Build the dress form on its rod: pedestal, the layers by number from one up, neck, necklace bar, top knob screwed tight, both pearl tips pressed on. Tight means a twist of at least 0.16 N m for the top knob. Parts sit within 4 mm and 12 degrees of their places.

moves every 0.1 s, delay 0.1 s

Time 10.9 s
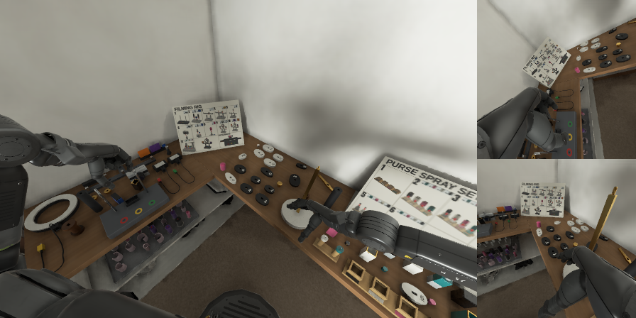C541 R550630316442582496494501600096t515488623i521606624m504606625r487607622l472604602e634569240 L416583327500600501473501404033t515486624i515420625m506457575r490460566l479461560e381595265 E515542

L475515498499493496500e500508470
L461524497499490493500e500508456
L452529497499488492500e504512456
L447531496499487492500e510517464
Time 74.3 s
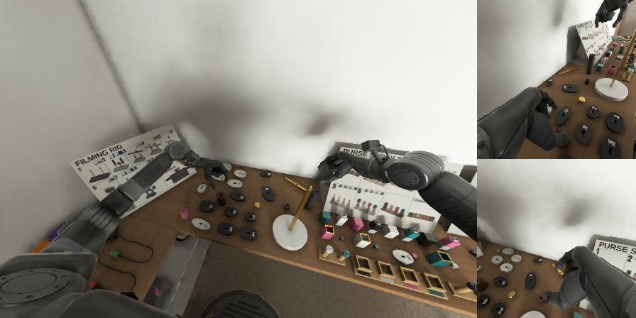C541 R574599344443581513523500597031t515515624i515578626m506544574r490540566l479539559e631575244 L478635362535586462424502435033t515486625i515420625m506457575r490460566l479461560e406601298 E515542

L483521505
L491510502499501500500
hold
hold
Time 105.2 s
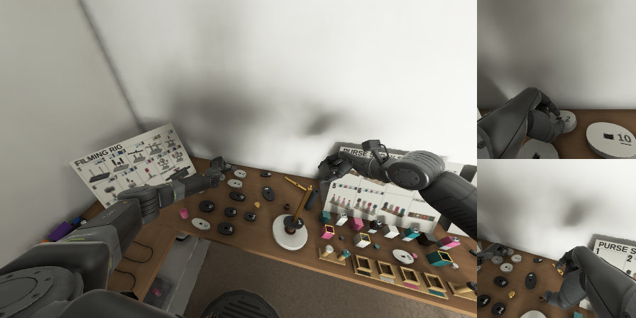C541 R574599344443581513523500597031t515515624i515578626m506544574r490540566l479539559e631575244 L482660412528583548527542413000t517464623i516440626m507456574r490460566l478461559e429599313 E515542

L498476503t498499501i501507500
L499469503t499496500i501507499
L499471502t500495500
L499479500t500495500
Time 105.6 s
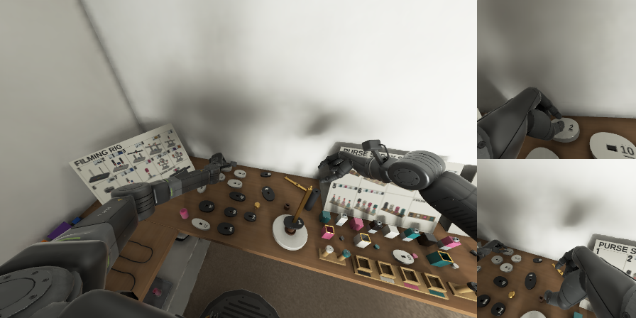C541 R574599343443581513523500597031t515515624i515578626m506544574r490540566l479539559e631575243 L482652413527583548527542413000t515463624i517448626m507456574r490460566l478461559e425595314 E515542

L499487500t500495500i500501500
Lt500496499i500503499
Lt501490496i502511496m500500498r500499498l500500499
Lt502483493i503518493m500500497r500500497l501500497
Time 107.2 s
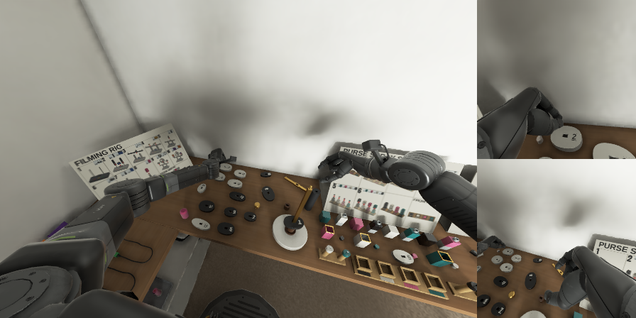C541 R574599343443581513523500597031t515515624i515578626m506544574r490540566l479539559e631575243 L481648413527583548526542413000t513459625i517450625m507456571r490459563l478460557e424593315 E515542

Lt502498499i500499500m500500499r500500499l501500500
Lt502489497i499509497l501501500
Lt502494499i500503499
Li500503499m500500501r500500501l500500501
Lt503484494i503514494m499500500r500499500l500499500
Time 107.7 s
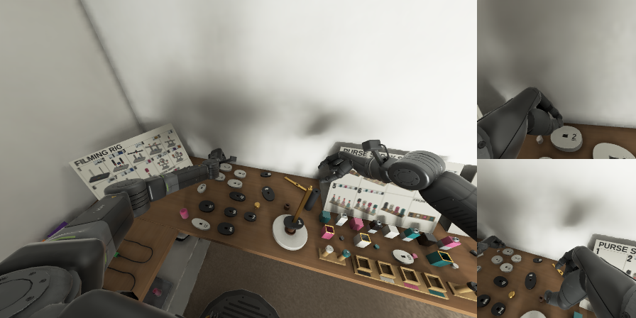C541 R574599343443581513523500597031t515515624i515578626m506544574r490540566l479539559e631575243 L481648413527583548526542413000t514459625i517448626m507456570r490459563l479460557e424593315 E515542

Lm500500498r500499498l500499498
Lt503483493i502516493m500500497
Lt503480491i499519491m500500497r500500497l500499498
L499504501i501520491m500500497r500499497l500499498
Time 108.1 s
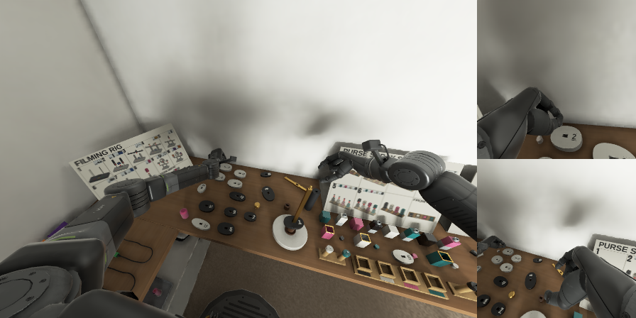C541 R574599343443581513523500597031t515515624i515578626m506544574r490540566l479539559e631575243 L481648413527583548526542413000t512457624i517450625m506456567r490459560l478459554e424593315 E515542

L497514505i504520491m500500497l500499498
L496523507t506482493i503519492m500500497r500499498l500499498e517508501
L496527508t505484494i502517493m500499498r500499498l501500499e521509501
L497524506t505487496i502513495r500500499
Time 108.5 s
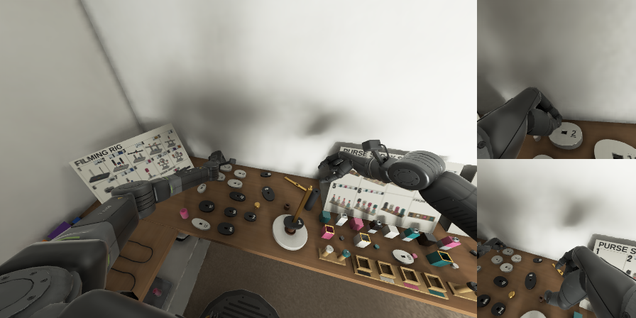C541 R574599343443581513523500597031t515515624i515578626m506544574r490540566l479539559e631575243 L480656416527583548526542413000t511457624i517451625m506456564r490457557l478458552e430596315 E515541

L499519502t504500500i499499500m500500503r500501503l501502502
L500512500t504499500m500501506r500502505l500502504
Lm500501507r500501506l500502505
L499502499t505477491i504522490m500500505r500501504l500501504
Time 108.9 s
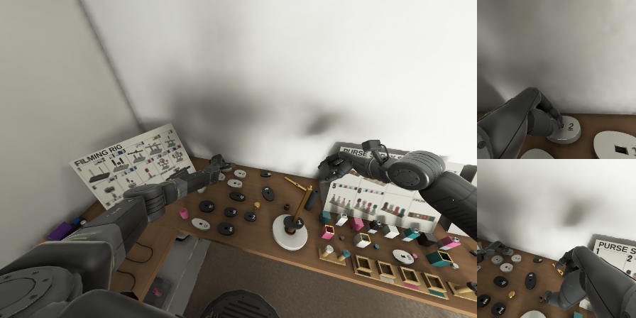C541 R574599343443581513523500597031t515515624i515578626m506544574r490540566l479539559e631575244 L480661417528583548526542413000t512459625i517450625m506456569r490459562l478460556e434599314 E515542

Lt504483494i503517493m500500499r500500499l501500500
Lt504489497i502510496l501499498
Lt504491498i501508497m500500498
Ll500500499
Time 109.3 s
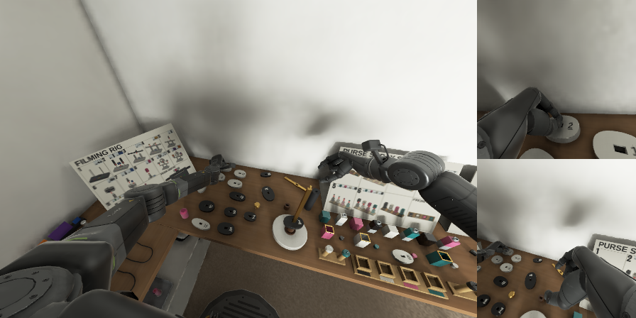C541 R574599344443581513523500597031t515515624i515578626m506544574r490540566l479539559e631575244 L480661417528583548526542413000t512457625i517449626m506456568r490459561l479460555e434599314 E515542

L498501499t504491497
hold
Lm500500501r500500501
Ll500500501
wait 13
L500501496
L501502493
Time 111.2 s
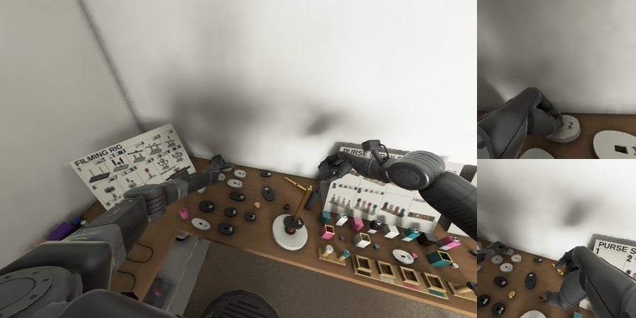C541 R574599344443581513523500597031t515515624i515578626m506544574r490540566l479539559e631575243 L480661416528583548527542413000t512457624i517449626m506456569r490459562l478460556e434599314 E515542

L502502491
L502501491
L503501491i501511496
L503501492t504494499i501506498
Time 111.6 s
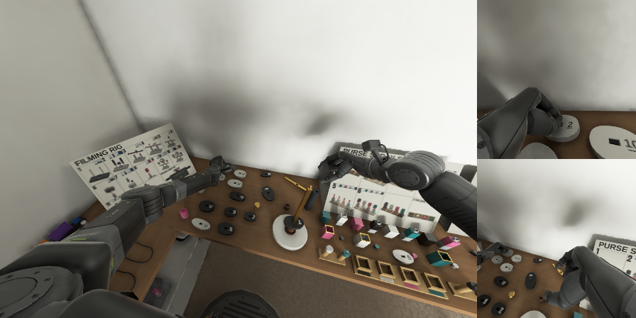C541 R574599344443581513523500597031t515515624i515578626m506544574r490540566l479539559e631575244 L481661414527583549527542413000t512457624i517449626m506456569r490459562l478460556e432599313 E515542

L504502492t504493498i501507497m500500501
L503502492t504494498i501507498
Lt504500500i500501500m500500501r500500501l501500501
Lm500500502r500500502l501500502
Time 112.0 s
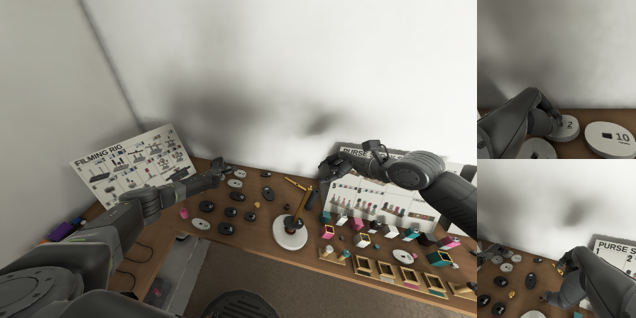C541 R574599344443581513523500597031t515515624i515578626m506544574r490540566l479539559e631575244 L483661412527583549526542413000t512457624i517448626m506456571r490459562l479460557e431600312 E515542

Lt505488496i502513495m500500501l500500501
Li502516494m500500498r500500499l500500499
Lt504493498i502512496r500500498l500500498
Li502512496
hold
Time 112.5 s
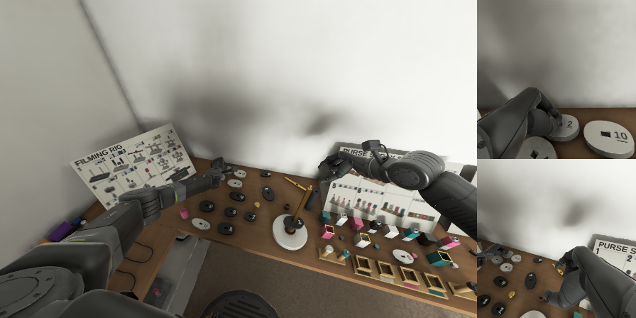C541 R574599344443581513523500597031t515515624i515578626m506544574r490540566l479539559e631575244 L483661412527583549526542413000t511456624i517449626m506456569r490459562l479460556e431600312 E515542

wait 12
L499494499
L499487499
L499487500t504495499i501505499m500500501l500500501
L500493499t504497500i500501500m500500502r500500502
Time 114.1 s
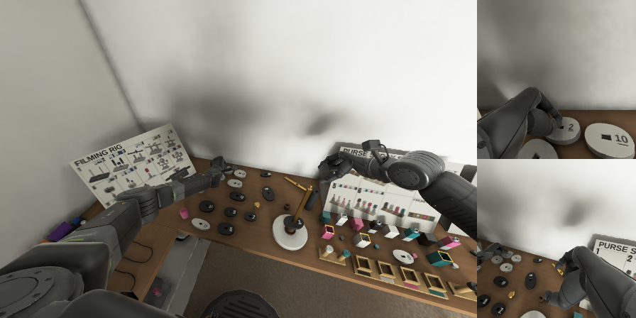C541 R574599343443581513523500597031t515515624i515578626m506544574r490540566l479539559e631575243 L483658411527583548526542413000t511459625i517450625m506456569r490459562l479460556e429599312 E515542

Lm500500503r500500503l500500502
Lt504493498i501505498m500500503
Lt504490497i502509497m500500501r499500500
Lt504488496i502512496m500500498r500500498l501500499
Lt504486495i502514495m500500497r500500497l501499498
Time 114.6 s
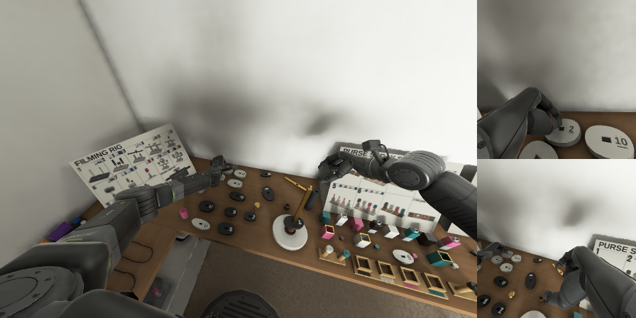C541 R574599343443581513523500597031t515515624i515578626m506544574r490540566l479539559e631575243 L483658411527583548526542413000t512457625i518449626m506456572r490459563l479460557e429599313 E515542

Lt504489496i501511496m500500497r500500497l501500498
Lt504499500i499499500m500500499r500500499l500500499
Lm500500502r500500502l500501501
Lm500500503r500500503l500501503
Lm500500503r500500503
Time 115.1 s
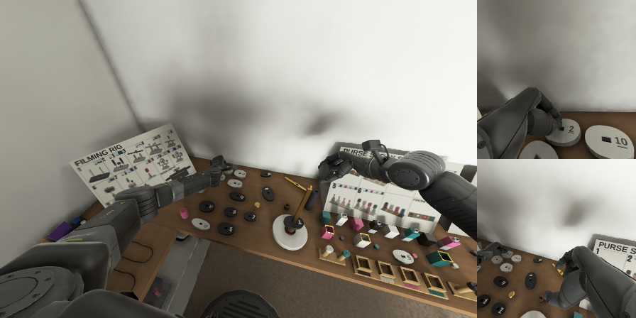C541 R574599343443581513523500597031t515515624i515578626m506544574r490540566l479539559e631575243 L483658411527583548526542413000t512460625i517450625m506457570r490460562l479461556e429599313 E515542

Lm500500503r500500502l500500502
L499498499t503497499r500500502
L499496499498499498500t503504501i499493502
L500493497495498496500t503521502i498476503l500500501
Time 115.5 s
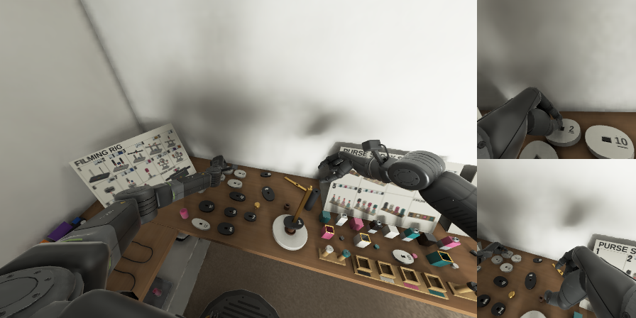C541 R574599343443581513523500597031t515515624i515578626m506544574r490540566l479539559e631575243 L483658411528584547528540413000t514462626i517446626m506457574r490460566l479461559e428599313 E515542

L499489494491497493500t503533500i498467501e490487506
L497488491488496491500t501532498i499467498
L494489490487495489500
L491492488486495489500
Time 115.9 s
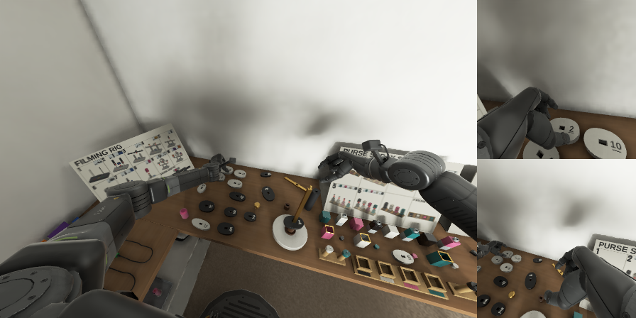C541 R574599343443581513523500597031t515515624i515578626m506544574r490540566l479539559e631575243 L482654408535586537536524410046t515495625i515412626m506457574r490460566l478461560e423594314 E515542

L488493489487495489500
L487495491489495490500i500499500
L489497493492496492500
L492498495494497495500
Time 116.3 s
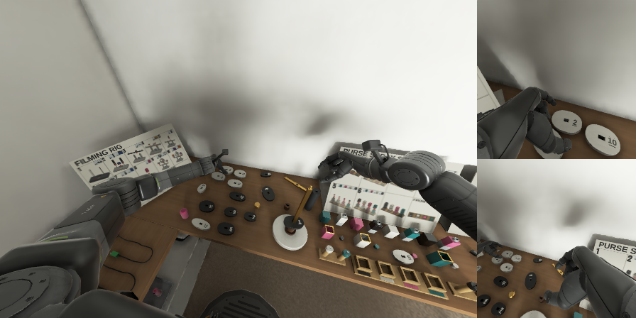C541 R574599343443581513523500597031t515515624i515578626m506544574r490540566l479539559e631575243 L478652404545585527544505410051t515498624i515408625m506457574r490460566l478461560e417591313 E515542

L495498497497499497500
hold
hold
hold
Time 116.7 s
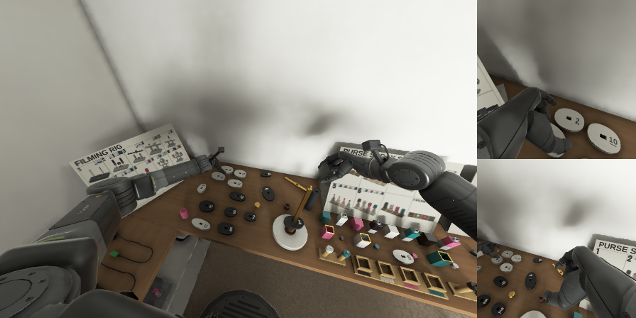C541 R574599343443581513523500597031t515515624i515578626m506544574r490540566l479539559e631575243 L477652403547585525545502411051t515498624i515408625m506457574r490460566l478461560e416590313 E515542

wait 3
L506506506
L511513512
L514519515
L511520513
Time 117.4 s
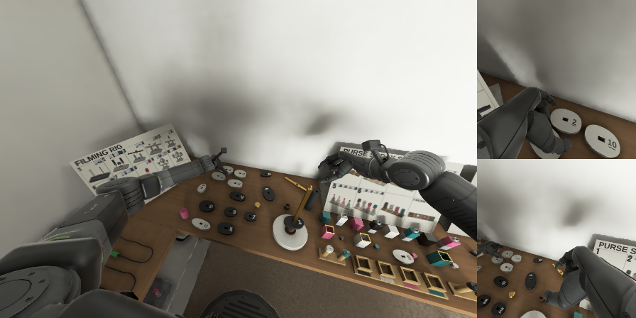C541 R574599343443581513523500597031t515515624i515578626m506544574r490540566l479539559e631575243 L480657408547585525545501411051t515498624i515408625m506457574r490460566l478461560e423592315 E515542

L507520508
L502518503
L499511500
hold
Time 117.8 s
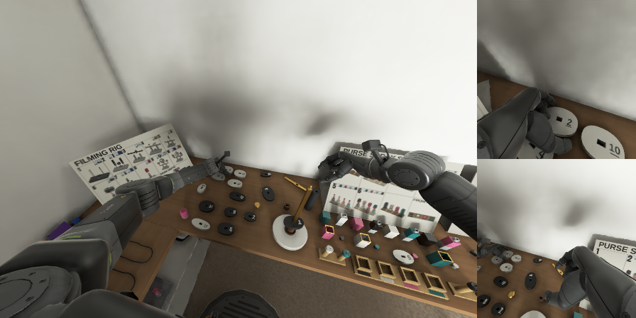C541 R574599343443581513523500597031t515515624i515578626m506544574r490540566l479539559e631575243 L482664410547585525545502411051t516498624i515408625m506457574r490460566l478461560e430595315 E515542

L500500499
Lt499500500
hold
Lt499494500i500505500
hold
Li500505500
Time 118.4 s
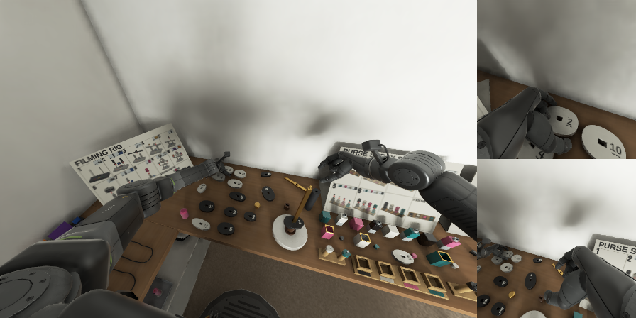C541 R574599344443581513523500597031t515515624i515578626m506544574r490540566l479539559e631575243 L482664410547585525545502411045t516494624i515413625m506457574r490460566l478461560e431595316 E515542

Lt499494500i500505500
Li500505500
Lt499495500i500505500
hold
Lt500488500i501511500m500500498r500500498l501500498
L501493497t500480499i501518499m500500497r500500497e495494502
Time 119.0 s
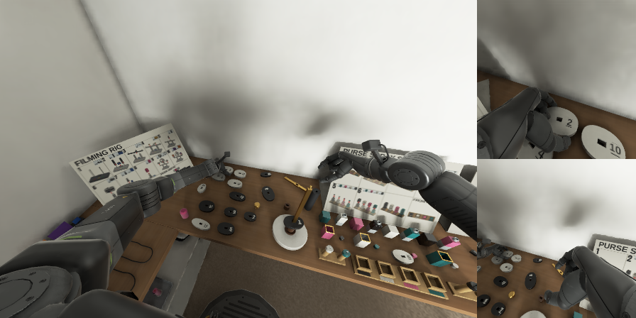C541 R574599344443581513523500597031t515515624i515578626m506544574r490540566l479539559e631575243 L482664410547585525545502411041t516492624i515416625m506457574r490460566l479461559e431595316 E515542

L504480494500502500500t500478498i501520498m500500497l501500497e486489503
L510467486500507500500t500478497i501521497m500500497r500500497
L516461474500512500500t501479497m500500497r500500497l501500497
L523461463500515500500m500500497r500500497
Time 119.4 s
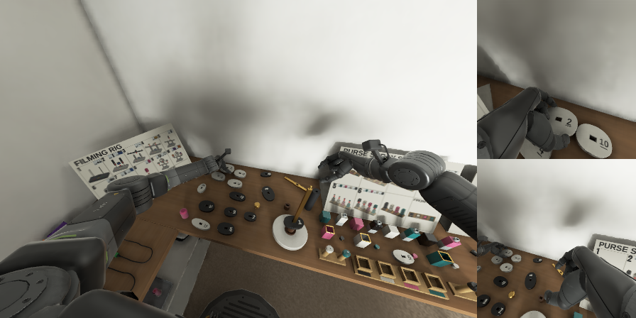C541 R574599343443581513523500597031t515515624i515578626m506544574r490540566l479539559e631575243 L486654404548585521538502407039t515490624i514417625m506456569r490460562l479461556e422590315 E515542

L526464457500517500500m500500497r500500497l500500498
L528468455500518500500m500500497r500500497l500500498
L528470454499518500500e481484498
L528471453499518500500m500500497r499499498l500499498e484483499
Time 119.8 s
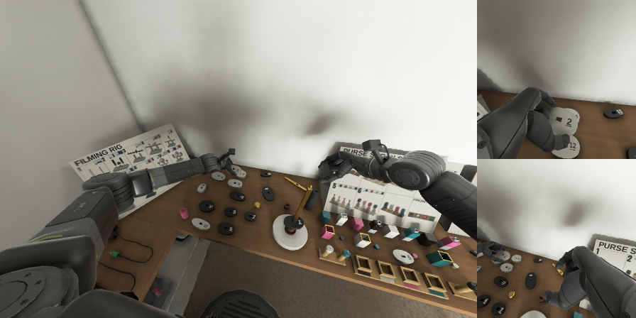C541 R574598343443581513523500597031t515515624i515578626m506544574r490540566l479539559e631575243 L497641387552585510515502401039t516490624i514417625m506456566r491460558l479461553e413585314 E515542

L526472453499519500500e487484500
L526472452500519499500e489486500
L526473452500519499500m500499499r500499499l500499499
L528474452500520500500
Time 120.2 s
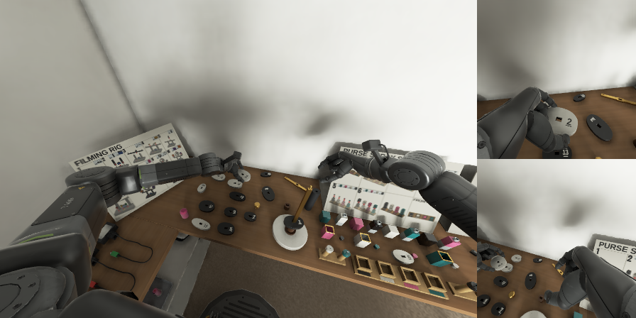C541 R574598343443581513523500597031t515515624i515578626m506544574r490540566l479539559e631575243 L508629366553585495487502401039t516490624i514417625m506456563r490459557l478459551e408580314 E515542

L528474452499520500500
L528474452499520500500t500479498r500499499l500499499
L527474452499520500500
L524476457500519500500
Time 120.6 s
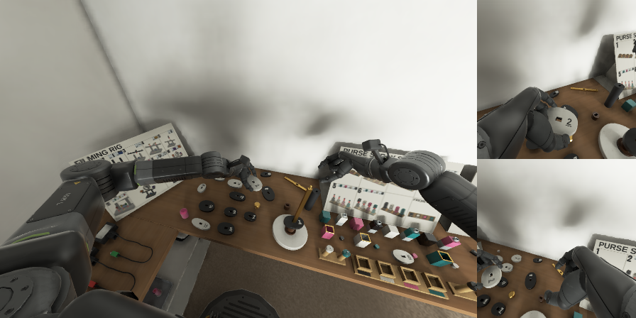C541 R574598344443581513523500597031t515515624i515578626m506544574r490540566l479539559e631575243 L518621349549585482464501407039t515490624i514417625m506455563r490458556l478458551e409575316 E515542

L518481466500515499500e507488507
L512487478500510499500
L505493490
hold
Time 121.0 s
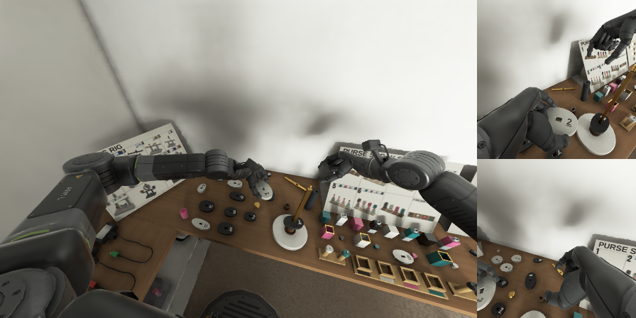C541 R574599344443581513523500597031t515515624i515578626m506544574r490540566l479539559e631575244 L523616340547585475451502413039t515490624i514417625m506455563r490458556l478458550e411572318 E515542

hold
R499498499 L499498499
R499493498e498500500 L498493497e499510495
R499484498e495500500 L498485497e501515489
R499476498e492497501 L499477498e503513487
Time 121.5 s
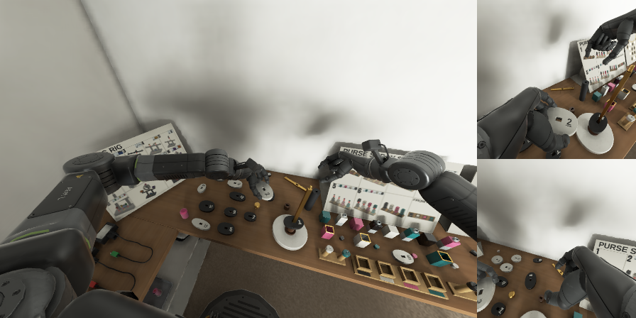C541 R574598344443581513523500597031t515515624i515578626m506544574r490540566l479539559e630576244 L523615339547585475451502413039t515490624i514417625m506455563r490458556l478458550e411576316 E515542

R499473499e491495502 L499474500e506507488
R500475499e491494503 L499475500e507506488
R500479500e491494502 L499479499e507505488
R500486499e492498501 L499485499e508508488
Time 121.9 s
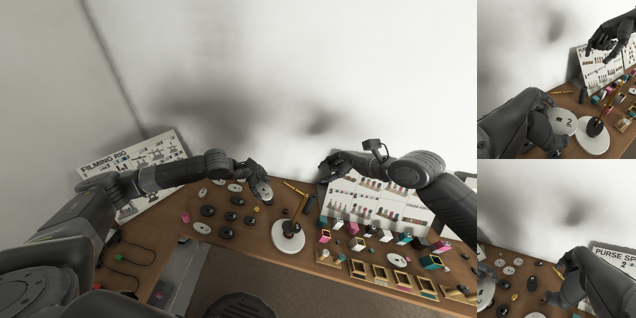C541 R574598345443581513523500597031t515515624i515578626m506544574r490540566l479539559e627584246 L523615341547585475451502413039t515490624i514417625m506455563r490458556l478458550e414589313 E515542

Re493504501 Le507511491
hold
hold
hold
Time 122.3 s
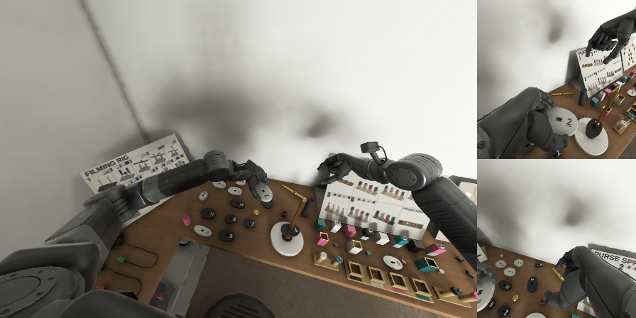C541 R574599345443581513523500597031t515515624i515578626m506544574r490540566l479539559e625588246 L523616341547585475451501413039t515490624i514417625m506455563r490458556l478458550e415595311 E515542

hold
hold
B499498504
B498494512
B496489522
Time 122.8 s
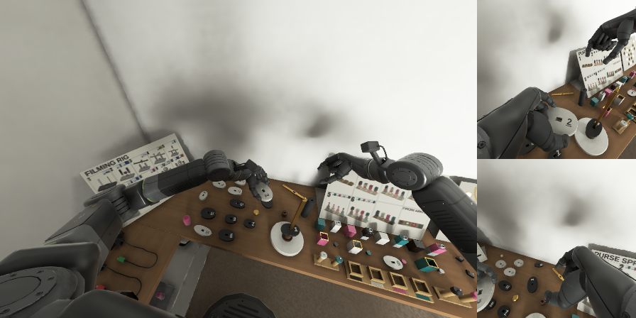C541 R574599345443581513523501597031t515515624i515578626m506544574r490540566l479539559e626587245 L523616340547585475451502413039t515490624i514417625m506455563r490458556l478458550e416594310 E515541

L501499498 B494483532
R501499498 B493478541
B492475549
B491471557
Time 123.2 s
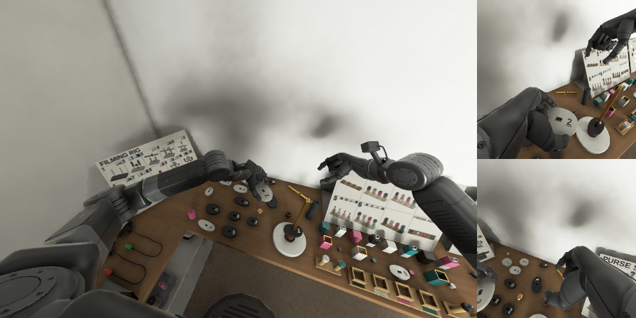C541 R574599345443581513523500597031t515515624i515578626m506544574r490540566l479539559e627587247 L523616340547585475451502413039t515490624i514417625m506455563r490458556l478458550e415594308 E515542

B490467564
B489463571
B488461576
B488459578
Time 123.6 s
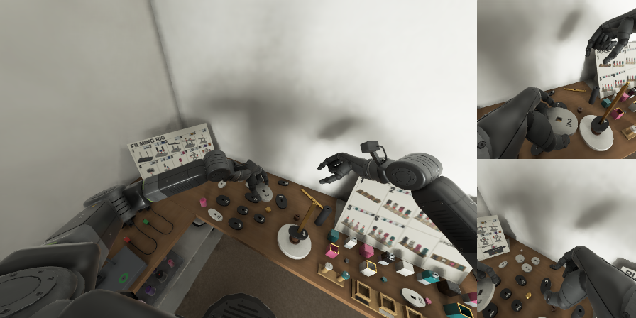C541 R574599345443581513523500597031t515515624i515578626m506544574r490540566l479539559e627588248 L523616341547585475451502413039t515490624i514417625m506455563r490458556l478458550e415594307 E515541

B487457582
B487457583
B487456585
B488457584
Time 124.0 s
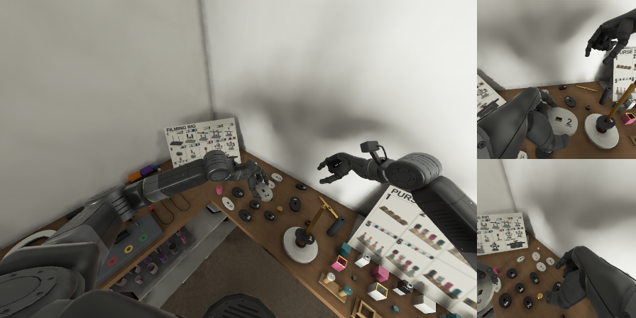C540 R574599345443581513523500597031t515515624i515578626m506544574r490540566l479539559e627588249 L523616341547585475451502413039t515490624i514417625m506455563r490458556l478458550e415595307 E515542

B488458581
B488459579
B489461574
B489464570
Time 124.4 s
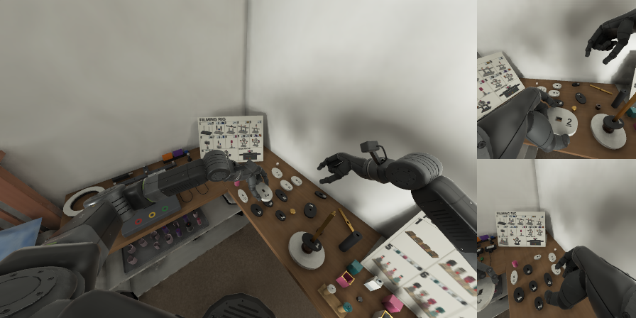C540 R574599345443581513523500597031t515515624i515578626m506544574r490540566l479539559e627588248 L523616341547585475451502413039t515490624i514417625m506455563r490458556l478458550e415595307 E515542

B490467563
B491471556
B492475549
B493480540
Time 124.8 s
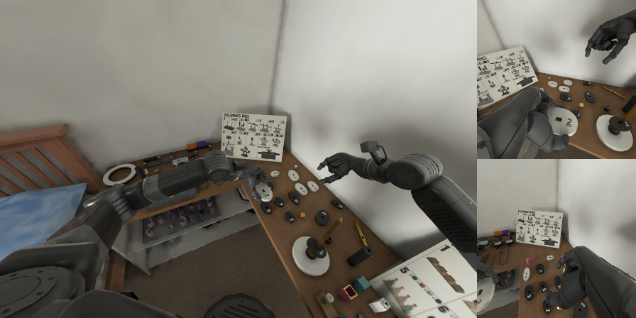C540 R574599345443581513523500597031t515515624i515578626m506544574r490540566l479539559e626588248 L523616341547585475451502413039t515490624i514417625m506455563r490458556l478458550e415595309 E515542

B495484531
B496489522
B498495511
hold
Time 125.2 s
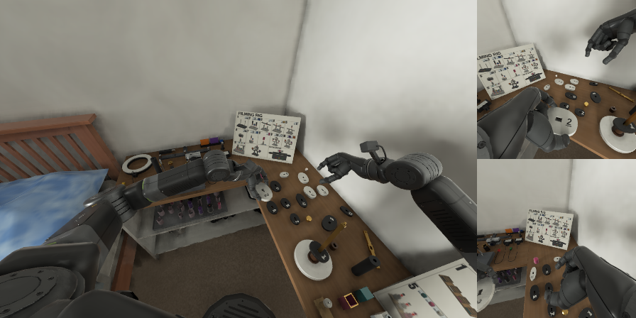C540 R574599345443581513523500597031t515515624i515578626m506544574r490540566l479539559e625588246 L523616341547585475451502413039t515490624i514417625m506455563r490458556l478458550e414595311 E515542

hold
hold
hold
hold
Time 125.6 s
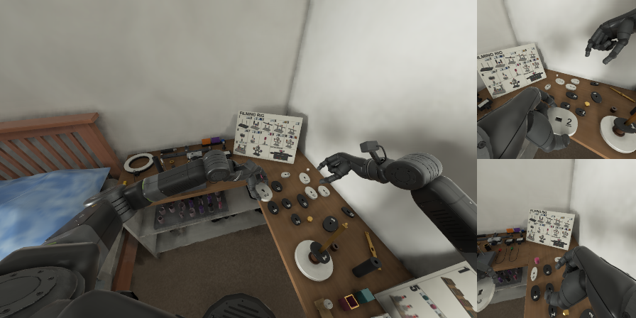C541 R574599345443581513523500597031t515515624i515578626m506544574r490540566l479539559e626588246 L523616341547585475451502413039t515490624i514417625m506455563r490458556l478458550e416594310 E515542

hold
hold
hold
R506494498500497500500 L509495493
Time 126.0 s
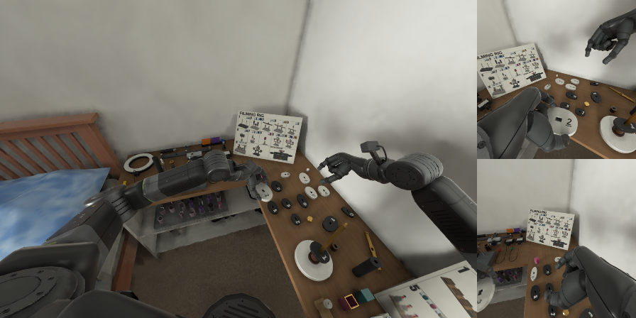C541 R574599345443581513523500597031t515515624i515578626m506544574r490540566l479539559e625588246 L523616341547585475451502413039t515490624i514417625m506455563r490458556l478458550e415595311 E515542

R515489497500494500500 L520491486
R525484496500490500500 L533486478500499500500
R528484495500489500500 L539484475
R524486495500490500500 L543481474500499500500
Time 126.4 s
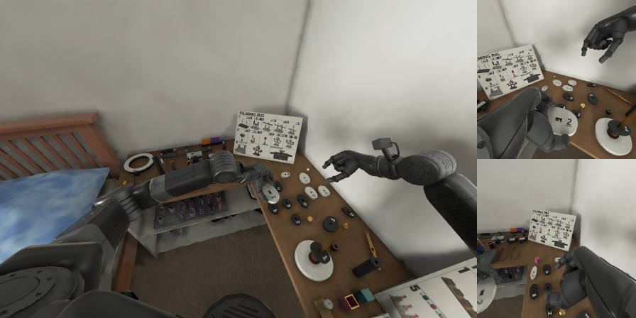C541 R581595344442581507514501599031t515515624i515578626m506544574r490540566l479539559e628584245 L532613335547585475452501413039t515490624i514417625m506455563r490458556l478458550e426597314 E515542

R518489497500493500500 L543480474500499500500
R508494498500496500500 L542480473500498500500
L542481472e551496508
L541482472e550493506
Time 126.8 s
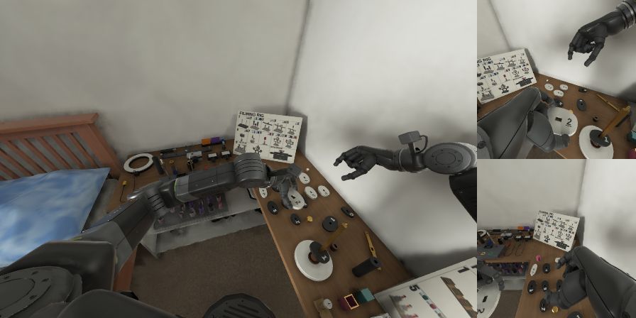C541 R587592342441581502505501600031t515515624i515578626m506544574r490540566l479539559e628582245 L549605324547585476453501412039t515490624i514418625m506455563r490458556l478458550e446597317 E515542

L539483474501499500500e548492503
L531485479
L521489485500499499500
L510493492
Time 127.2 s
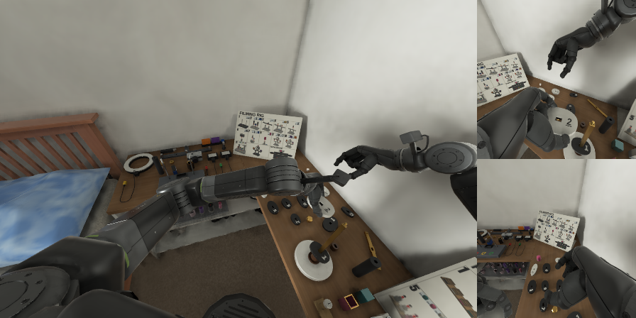C541 R587592342441581502505501600031t515515624i515578626m506544574r490540566l479539559e628582245 L564600315547585477454502411039t515490624i514418625m506455563r490458556l478458550e461594318 E515542

hold
R498498500
hold
hold
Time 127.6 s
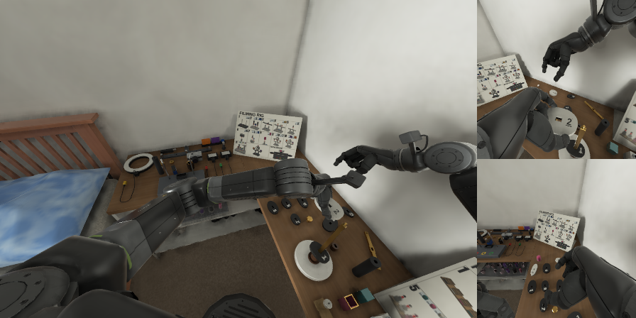C541 R587592343441581502505501600031t515515624i515578626m506544574r490540566l479539559e628582245 L566599314548585477454502411039t515490624i514418625m506455563r490458556l478458550e462594318 E515542

L499499499
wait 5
R498499499 L498499499
hold
hold
R498499500 L498499500
hold
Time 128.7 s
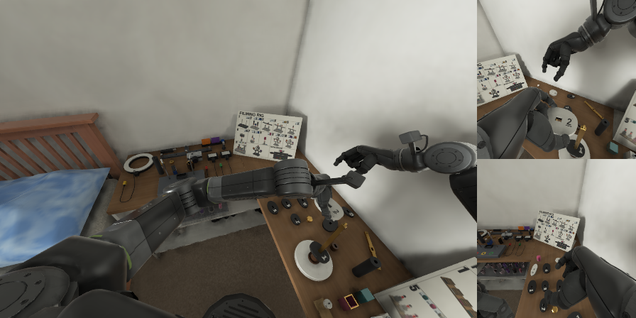C541 R587592343441581502505501600031t515515624i515578626m506544574r490540566l479539559e628582245 L565599314548585477454502411039t515490624i514418625m506455563r490458556l478458550e462594318 E515542

hold
L505498491500501500500
L512498482500502500500
L518499475500503500500
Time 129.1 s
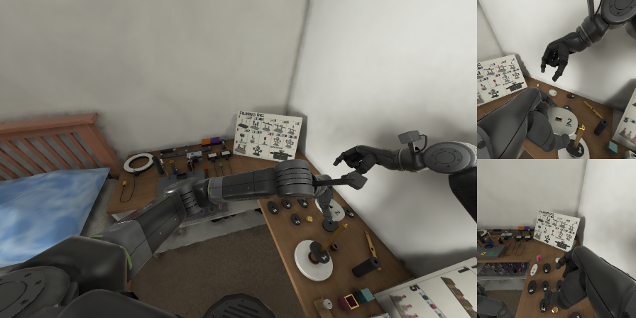C541 R587592343441581502505501600031t515515624i515578626m506544574r490540566l479539559e628582245 L568599311548585476453502412039t515490624i514418625m506455563r490458556l478458550e465594317 E515542

L519501474500503500500
L515501479500503500500
R498498499 L510502486
L504504493
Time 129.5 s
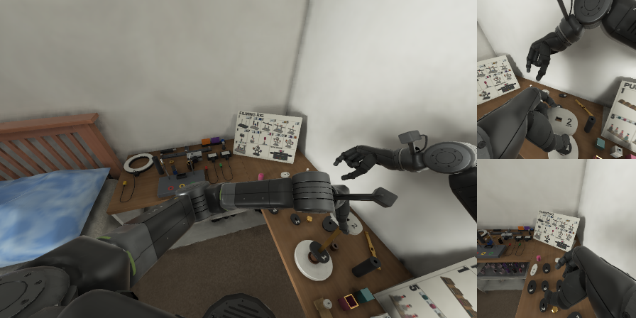C540 R586592343441581502505501600031t515515624i515578626m506544574r490540566l479539559e627582245 L574600303546585475450501413039t515490624i514418625m506455563r490458556l478458550e472595315 E515542

L500507497
L498507499
L498506500
L498504500
